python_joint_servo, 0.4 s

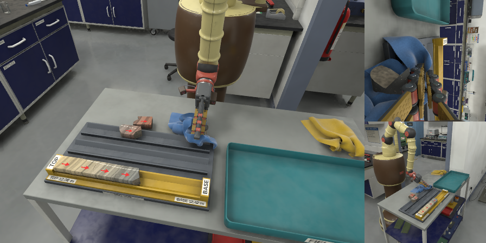R joints 1 39 64 89 0 -78 -90, 584 -10 54, 91 -2 -41, 41 -1 91, 2. Torso joints 352. Base. Camera 1110 5 583, -74 -9 -67, -15 99 3
arm.servo_j([0.016, 0.689, 1.121, 1.554, 0.006, -1.369, -1.570])
arm.gripper.move(0.002)
torso.move(0.352)
base.move(0.000, 0.000, 0.000)

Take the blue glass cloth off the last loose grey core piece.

arm.servo_j([0.017, 0.704, 1.125, 1.538, 0.006, -1.380, -1.568])
arm.gripper.move(0.000)
